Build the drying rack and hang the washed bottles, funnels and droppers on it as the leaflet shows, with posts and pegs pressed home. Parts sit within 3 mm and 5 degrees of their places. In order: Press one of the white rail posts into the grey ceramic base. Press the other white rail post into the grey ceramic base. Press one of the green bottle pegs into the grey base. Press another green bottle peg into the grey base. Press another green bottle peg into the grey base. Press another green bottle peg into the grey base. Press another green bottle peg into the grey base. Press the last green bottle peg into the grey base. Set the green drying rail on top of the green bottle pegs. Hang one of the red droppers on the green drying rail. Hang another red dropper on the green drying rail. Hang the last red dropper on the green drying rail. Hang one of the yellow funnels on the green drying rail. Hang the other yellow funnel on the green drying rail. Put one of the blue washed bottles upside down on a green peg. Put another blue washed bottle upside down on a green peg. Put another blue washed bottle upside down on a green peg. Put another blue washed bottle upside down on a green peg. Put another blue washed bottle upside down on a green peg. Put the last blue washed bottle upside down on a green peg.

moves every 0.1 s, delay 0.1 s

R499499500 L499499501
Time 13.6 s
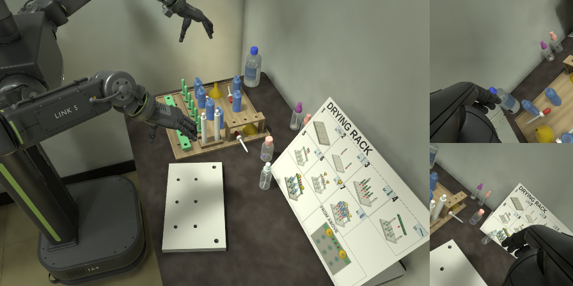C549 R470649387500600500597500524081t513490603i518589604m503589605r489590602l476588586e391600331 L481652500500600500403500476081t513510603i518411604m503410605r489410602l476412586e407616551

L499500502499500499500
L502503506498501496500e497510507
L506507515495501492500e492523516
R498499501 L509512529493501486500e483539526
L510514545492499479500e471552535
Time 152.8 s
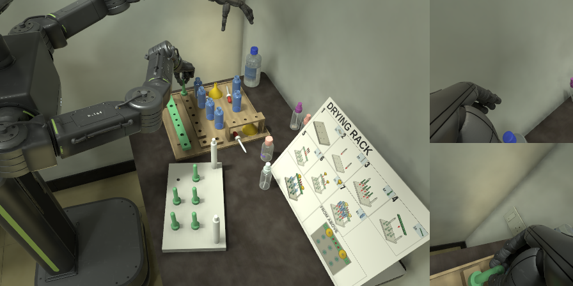C549 R466699503500600500559501581005t512529605i520547606m506547605r492533550l483533545e450648408 L516651517520595476403517484081t513510603i518411604m503410605r489410602l476412586e411630527

R500490498
R500489498
R499488498
R498486496r499501499l500501499
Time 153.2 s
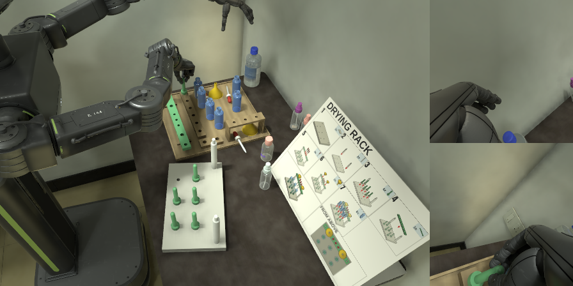C549 R467697503500600500559500581005t512529605i520547606m506547605r492534548l482534544e451647408 L516651517520595476403517484081t513510603i518411604m503410605r489410602l476412586e411630527

R496483492
R495479487
R496481477501501500500r500501499
R497486466501503500500t502511497i499493498m499495498
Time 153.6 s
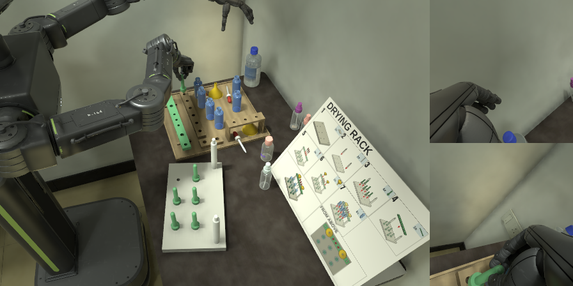C549 R466692501500600500559500581005t512530605i520547606m506547605r491535547l482535543e453644406 L516651517520595476403517484081t513510603i518411604m503410605r489410602l476412586e411630527

R498492454501504500500t502512496i499492497r500501500e521495459
R499496446502505500500t502512496i498492497m499494497e522497450
R499499441502505500500e520499445
R499502439502505500500m500496498e516503444
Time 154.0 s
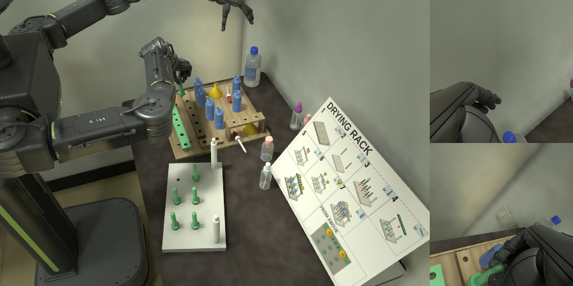C549 R465688488500600502562498578004t512530604i521547606m505546605r492536547l482535543e459643393 L516651517520595476403517484081t513510603i518411604m503410605r489410602l476412586e411630527

R500501438501505500500e512502443
R500501438501504500500e508502443
R500500438501503500500e504501442
R499500438501503500500e501501440
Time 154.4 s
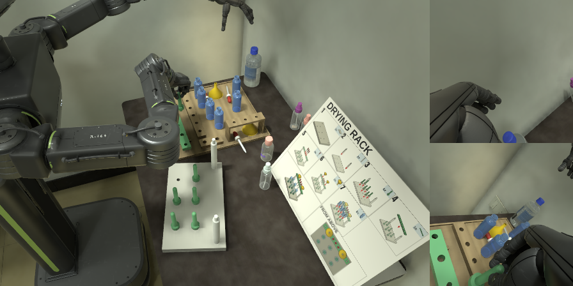C549 R466688468501600505566495575004t512530604i520547606m504546605r492536547l482535543e464643373 L516650517520595476403517484081t513510603i518411604m503410605r489410602l476412586e411630527

R499500438500503500500e497500441
R499501439500503500500e493500441
R500501440500503500500e489499441
R500502440501503500500e484500440
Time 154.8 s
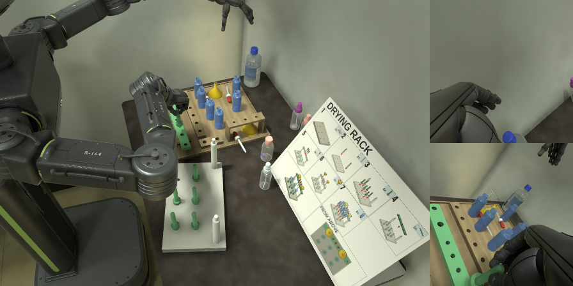C549 R466688448502600506569494572004t512530604i520547606m504546605r492536547l482535543e464643353 L516650517520595476403517484081t513510603i518411604m503410605r489410602l476412586e411630527

R500502441501503500500e480500440
R500502442501503501500e476499441
R500503443e472498444
R501504445e468497446
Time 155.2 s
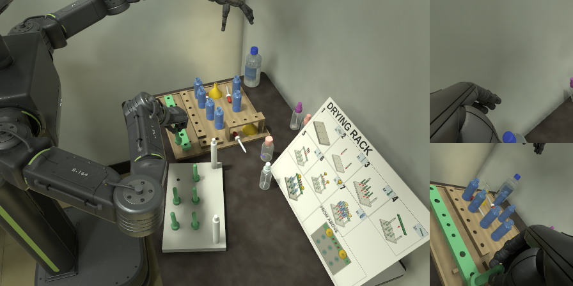C549 R466689428503600508571492570004t512530604i520547606m504546605r492536547l482535543e458643333 L516651517520595476403517484081t513510603i518411604m503410605r489410602l476412586e411630527

R501504448e466496450
R502504451499500500500e465495455
R502504458e468495462
R502503466
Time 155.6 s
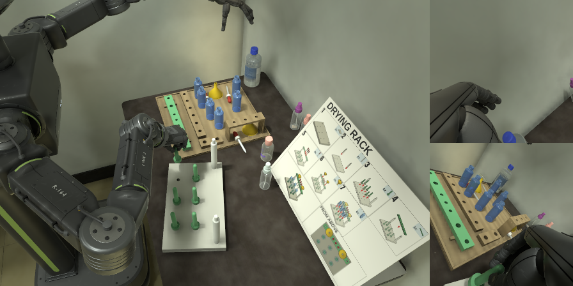C549 R467690411503600508572493569004t512530604i520547606m504546605r492536547l482535543e446642315 L516651517520595476403517484081t513510603i518411604m503410605r489410602l476412586e411630527

R501505476
R500506486
R499508493
R499508498
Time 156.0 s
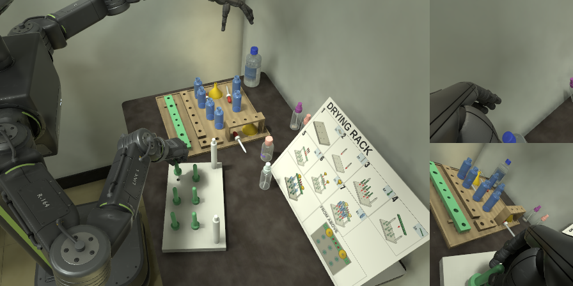C549 R467692401503600508572493569004t512530604i520547606m504546605r492536547l482535543e439641307 L516650517520595477403517484081t513510603i518411604m503410605r489410602l476412586e411630527

R499506500t501511496i498491496
R499503500
R499501500t501510497i498492497m500497499
Rt501508498i498494498m501498499
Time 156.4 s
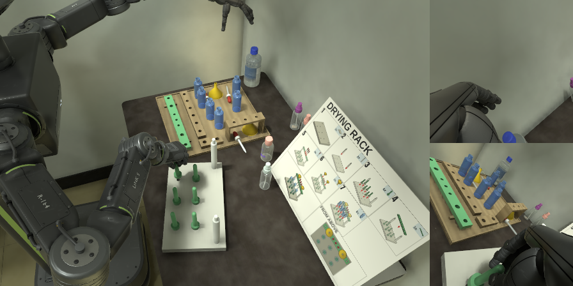C549 R467694401503600507572493569003t512530604i521546606m504546605r492536547l482535543e438642307 L516651517520595477403517484081t513510603i518411604m503410605r489410602l476412586e411630527

hold
hold
hold
hold
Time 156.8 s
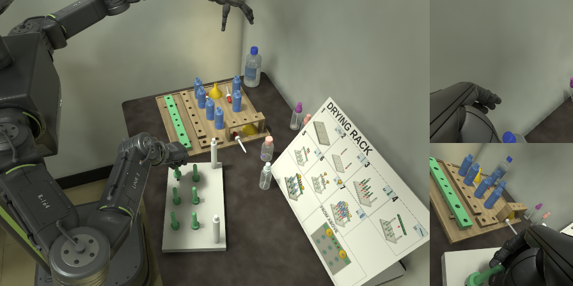C549 R467694401503600507572493569004t512530604i521547606m505547605r492536547l482535543e438642307 L516651517520595477403517484081t513510603i518411604m503410605r489410602l476412586e411630527

R499500501
hold
hold
hold
R499500502496500499500
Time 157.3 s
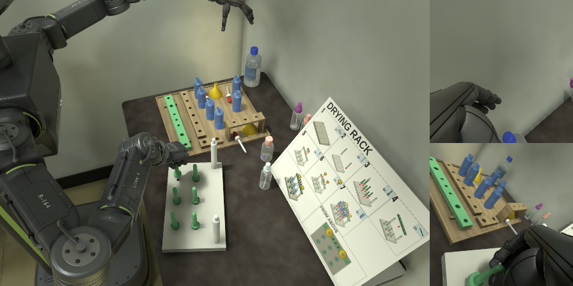C549 R467695401503600507572493569004t512530605i521547606m505547605r492536547l482535543e439642307 L516651517520595477403517484081t513510603i518411604m503410605r489410602l476412586e411630527

R499501503492500499500
R500502503492500499500
R500503502t502508498
R499503500
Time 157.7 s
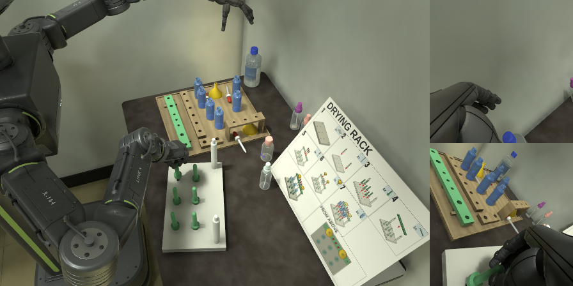C549 R467695402503600500572497569004t512530605i521547606m506547605r492536547l482535543e441642310 L516651517520595477403517484081t513510603i518411604m503410605r489410602l476412586e411630527

R499503499
hold
R499501500
R499501500
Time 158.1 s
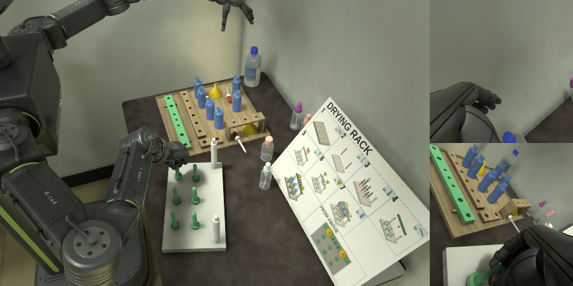C549 R467696402503600500572498570004t512530605i521547606m506547605r492536547l482535543e442643310 L516650517520595477403517484081t513510603i518411604m503410605r489410602l476412586e411630527

R498502500
R499503500
R499504500
hold
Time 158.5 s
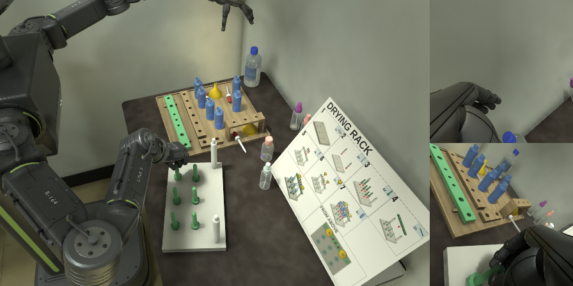C549 R467697402504600500572498570004t512530605i521547606m506547605r492536547l482535543e442643311 L516651517520595477403517484081t513510603i518411604m503410605r489410602l476412586e411630527

hold
Rt503509497i498492497m499496498
Rt503511496
Rt503512496i498491497m500495498
Rt503511496
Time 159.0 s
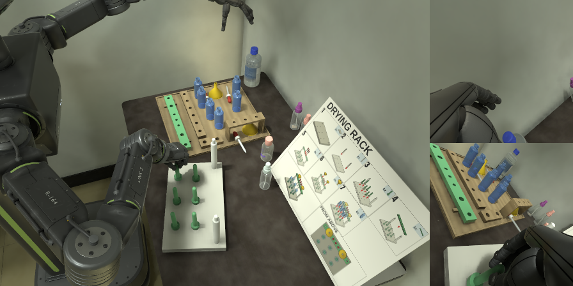C549 R467697402504600500572498570004t512531604i521547606m505546605r492536547l482535543e442644311 L516651517520595477403517484081t513510603i518411604m503410605r489410602l476412586e411630527

R499501499
R498503498
R498505498
R498506498
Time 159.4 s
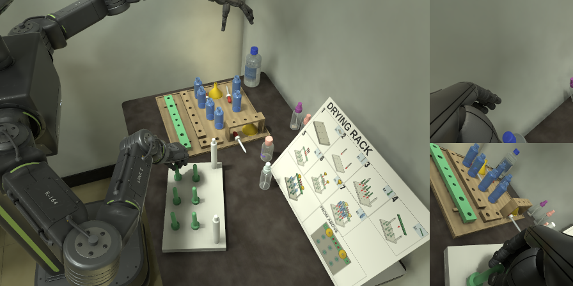C549 R467698402504600500572498570004t513530604i521546606m505546605r492536547l482535543e442644311 L516651517520595477403517484081t513510603i518411604m503410605r489410602l476412586e411630527

R499506499
R500506499
R500507499
R500508498
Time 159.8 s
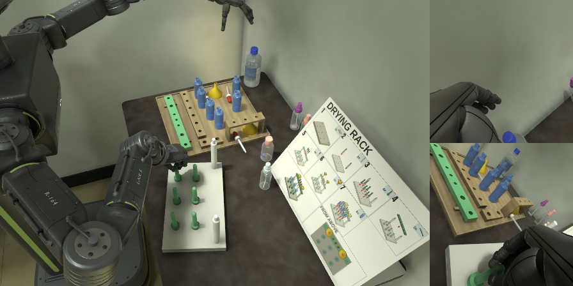C549 R467699402504600500572497570003t513530604i521546606m505546605r492536547l482535543e442644310 L515650517520595477403517484081t513510603i518411604m503410605r489410602l476412586e411630527

R500508498
R500507498
hold
hold
hold
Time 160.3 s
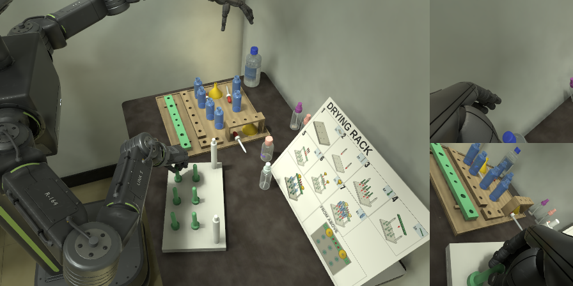C549 R467700401504600500572497570003t513530604i521546606m505546605r492536547l482535543e442645310 L515650517520595477403517484081t513510603i518411604m503410605r489410602l476412586e411630527

hold
R499503499
R498500499
R498499500
R499498500
R499497500
hold
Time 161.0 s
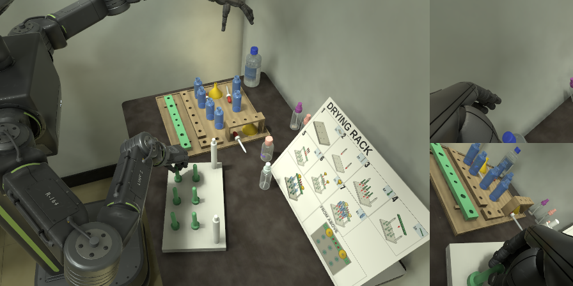C549 R467700401504600500572498569004t513530604i521546606m506546605r492536547l482535543e442645310 L516651517520595477403517484081t513510603i518411604m503410605r489410602l476412586e411630527

Rt502507498i497493497m499498499
Rt502509498i497492497m499497499
Rt502510497m500496498
R499498499t503512496i497491496m500496498
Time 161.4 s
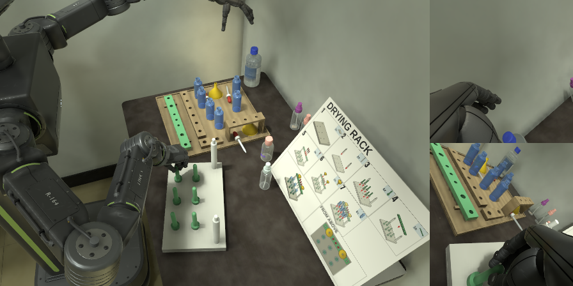C549 R467699401503600500572498570004t513530605i521547606m505546605r492536547l482535543e442645310 L516650517520595477403517484081t513510603i518411604m503410605r489410602l476412586e411630527

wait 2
Rt501506498i499495498m500498499
Rt500499500i501500500m501500500
Ri500501500m500501500
Rt500498500i500501500m500502500
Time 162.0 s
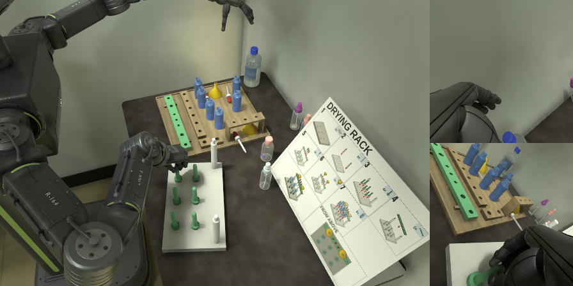C549 R467699401504600500572498570006t512529605i521548606m505547606r492536547l482535543e442645310 L516650517520595477403517484081t513510603i518411604m503410605r489410602l476412586e411630527

Rt500498500i499502500m500502500
Rt500497500i499502500m500503500
Rt500492500i499509499m500509499r500498502l500500502
Rt500488500i499513499m500514500r500497503l500499503
Rt500484500i500516499m500516500r500499505l500498505
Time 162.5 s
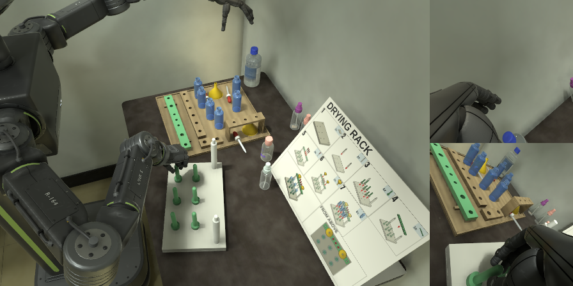C549 R467699401504600500572498570015t512525605i520552606m505552605r492535548l482535543e442644310 L516651517520595477403517484081t513510603i518411604m503410605r489410602l476412586e411630527

Rt500489500m500512500r500500503l500499503
Ri500506500r500500502l500500503
Rr500500502
hold
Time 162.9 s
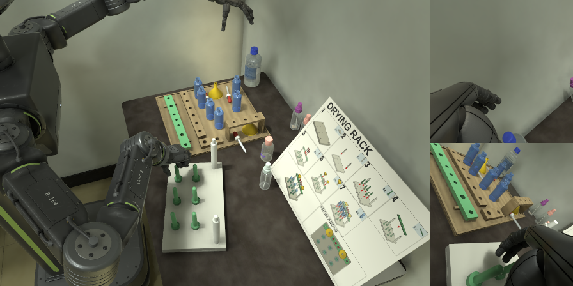C549 R467699401504600500572498570045t512511605i520568605m505568605r492534552l482533548e442644310 L516651517520595477403517484081t513510603i518411604m503410605r489410602l476412586e411630527

Rr500500502l500500501
R499497500r500500502l501499501
R499493500
R499486502
R500479504
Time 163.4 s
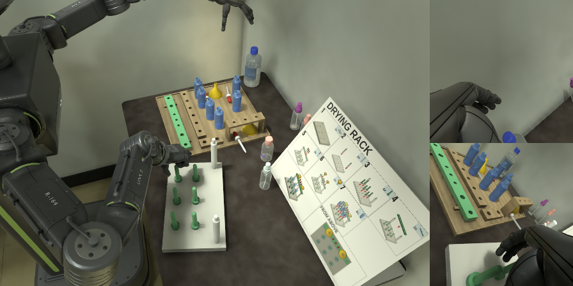C549 R467698401503600500572498570047t512510605i520569605m505569605r492534555l482533550e442644310 L516651517520595477403517484081t513510603i518411604m503410605r489410602l476412586e411630527

R500478511500501500500
R499482521500503500500e520493521
R498489534500506500500e531497536
R498495546500508500500
